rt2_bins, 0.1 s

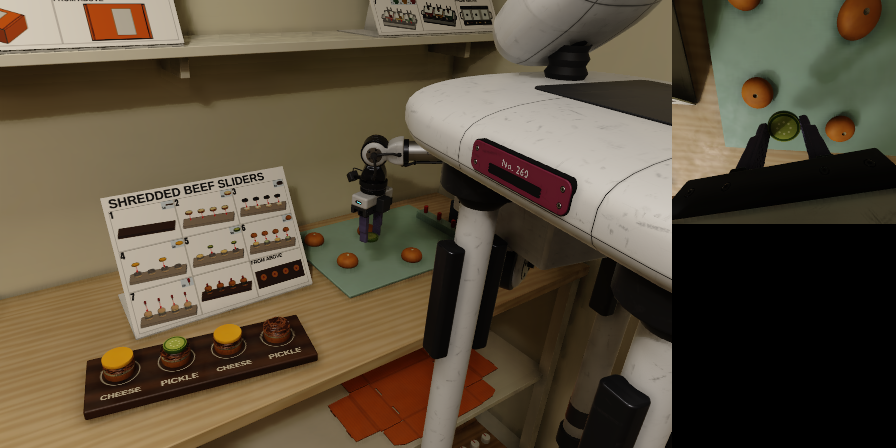R 683 27 95, 1 1 -100, 48 -88 0, 43. Base. Camera -354 518 673, 84 -32 -43, -35 -94 2

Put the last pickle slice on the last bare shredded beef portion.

0 120 138 132 128 128 128 161 128 128 128
